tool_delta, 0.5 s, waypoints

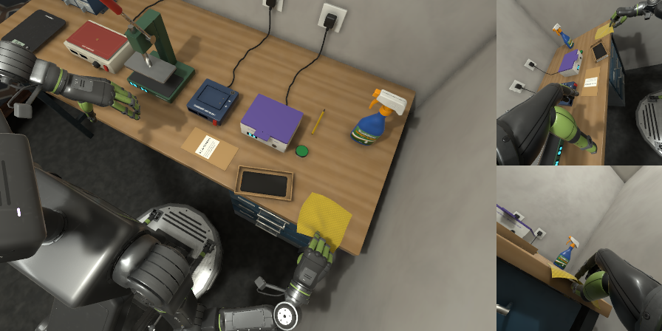R 203 756 77, 43 47 77, 23 -88 41, 0, tips 15 35 124, 16 57 126, 6 43 74, -10 40 66, -21 39 59. L -366 576 378, 2 100 1, -99 2 -11, 96, tips 15 12 123, 21 -106 124, 4 -106 125, -13 -107 122, -28 -104 102. Camera 1545, 0 93 38, 100 0 0

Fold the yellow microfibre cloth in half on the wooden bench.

R500500498t500509500i501492499m500500500r500500500l501500500 L500500500
